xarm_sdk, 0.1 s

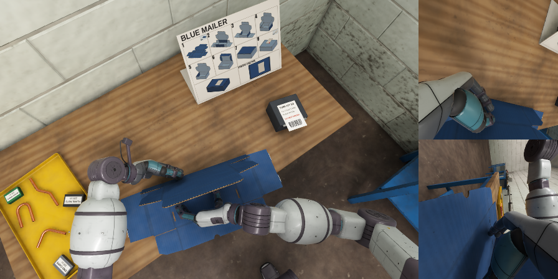R 593 37 20, 77 -2 -64, 8 99 6, 117, tips 20 -12 151, 29 120 156, 6 130 155. L 701 50 85, -65 -71 -27, -38 0 92, 3, tips 21 -46 153, 30 -70 154, 6 -69 154. Base. Camera 483 57 978, 28 -18 -94, -56 -83 0
right.set_servo_cartesian([593.3, 37.5, 20.4, 174.2, 50.2, 171.1])
right.set_gripper_position(832)
right.move_thumb(20.0, -11.7, 150.9)
right.move_index(29.5, 120.4, 155.9)
right.move_middle(5.7, 130.0, 154.9)
left.set_servo_cartesian([701.3, 50.0, 84.8, 106.3, -15.6, -46.8])
left.set_gripper_position(24)
left.move_thumb(21.5, -46.0, 153.2)
left.move_index(29.9, -70.5, 154.4)
left.move_middle(6.3, -69.1, 154.4)
base.move(0.0, 0.0, 0.0)

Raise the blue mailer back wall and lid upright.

right.set_servo_cartesian([594.6, 35.4, 12.6, 174.9, 51.1, 171.6])
right.set_gripper_position(724)
right.move_thumb(25.9, -8.6, 151.8)
right.move_index(32.4, 112.7, 157.4)
right.move_middle(5.7, 130.3, 154.9)
left.set_servo_cartesian([693.8, 48.2, 82.9, 109.6, -17.9, -49.3])
left.set_gripper_position(31)
left.move_thumb(21.5, -45.7, 153.3)
left.move_index(29.9, -70.7, 154.5)
left.move_middle(5.4, -71.3, 155.4)
